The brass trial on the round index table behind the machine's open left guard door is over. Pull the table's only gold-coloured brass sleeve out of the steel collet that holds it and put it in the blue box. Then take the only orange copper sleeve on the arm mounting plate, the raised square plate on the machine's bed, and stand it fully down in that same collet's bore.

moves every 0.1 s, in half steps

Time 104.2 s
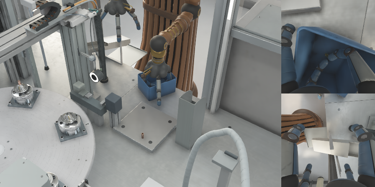C542 R470762670500600500400500493195t500390679i609500679m500609679r391500679e554705730 L522817609500600500400500495009t500514662i632500667m500485663r366499665e571753701

Lt500503500m500496500
hold
Lr501501500
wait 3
L499492502
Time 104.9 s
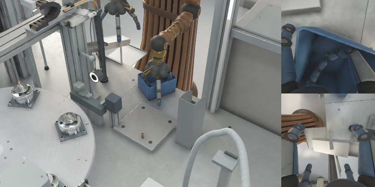C542 R470762670500600500400500493195t500390679i609500679m500609679r391500679e554705730 L522817609500600500400500495014t500516662i632500667m500482663r367500665e571753701

L499482502r499500500
L499464502i504500498r496500498
L501446502i509500495r493500496
L501434502i510500493r492500495
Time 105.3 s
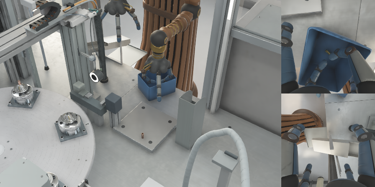C542 R470762670500600500400500493195t500390679i609500679m500609679r391500679e554705730 L522808609499600500400499495014t500516662i639500663m500482663r361500663e571753700

L501430502i508500494r493500495
L498430501496500501500
L496430499491500505500i503500497r497500498
L495440497489500505500
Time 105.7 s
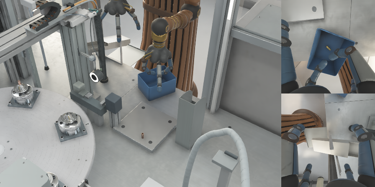C542 R470762670500600500400500493195t500390679i609500679m500609679r391500679e554705730 L521793609497600495400497495014t500516662i645500658m500482663r355500658e571753700

L495458495493500504500i501500499r499500499
L495478497497500503500t500501501
L498492499
Lt500501500
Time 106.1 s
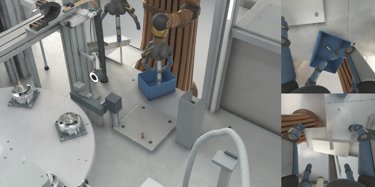C542 R470762670500600500400500493195t500390679i609500679m500609679r391500679e554705730 L521789608495600492400495496015t500517663i646500657m500482663r355500658e571753700

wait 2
Lt500493505m500494505r502500501
Lt500491503i487500510m500488507r513500510
Lt500484493m500488507r513500510
Lt500482487i487500510m500487506r513500509
